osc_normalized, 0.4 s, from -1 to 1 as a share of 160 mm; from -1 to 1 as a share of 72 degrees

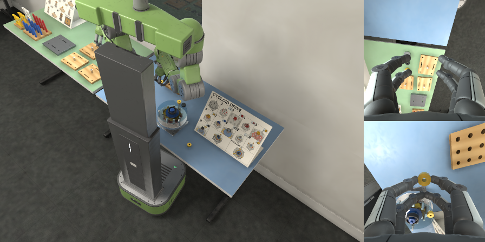R 318 94 189, -1 -1 -100, 92 -39 0, 20, tips 18 -18 146, 18 19 146, -18 6 142, -18 -6 142. L 283 519 349, 0 0 -100, -100 7 0, 56, tips 19 36 146, 18 -36 146, -18 -36 146, -18 36 146. Base. Camera -797 -660 1462, 55 29 -78, 51 -86 4

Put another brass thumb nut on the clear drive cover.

[-0.006, -0.004, 0.002, 0.000, 0.000, 0.000, 0.92, 0.000, 0.000, 0.000, 0.000, 0.000, 0.000, 0.000, 0.000, 0.000, 0.000, 0.000, 0.000, -0.007, -0.004, 0.004, 0.000, 0.000, 0.000, 0.11, 0.000, 0.000, 0.000, 0.000, 0.000, 0.000, 0.000, 0.000, 0.000, 0.000, 0.000, 0.000, -0.355, 0.138, -0.152]
